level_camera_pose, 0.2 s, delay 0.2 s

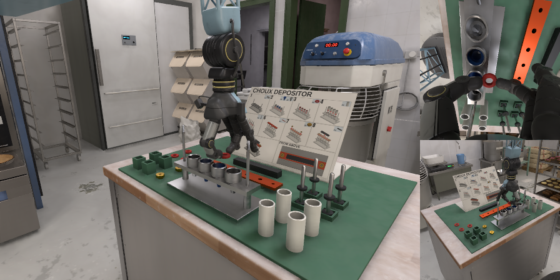R 36 249 698, 1 100 1, 68 -1 73, 25, tips 0 -26 158, 30 96 176, 0 22 161, -30 104 173. Camera 1277, -1 28 96, 100 2 0
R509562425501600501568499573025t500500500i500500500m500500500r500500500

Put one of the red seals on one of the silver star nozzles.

R514563408500600500572500570010t500507497m500487494
